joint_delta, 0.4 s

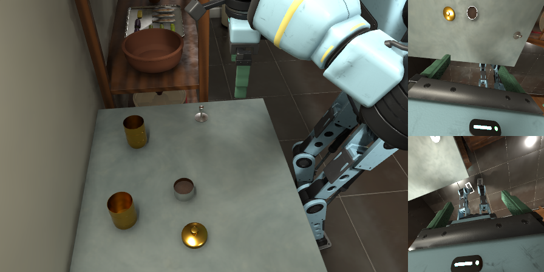R joints 102 29 -72 130 104 -104 102, 283 -95 317, 0 0 -100, 0 -100 0, 110. L joints 107 56 -75 108 100 -108 54, 418 296 346, 0 0 -100, 0 -100 0, 110. Torso joints 505. Base. Camera 481 824 711, 1 -70 -72, -100 -1 0

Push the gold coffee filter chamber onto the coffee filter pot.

L500500500501500501501500 B511512390
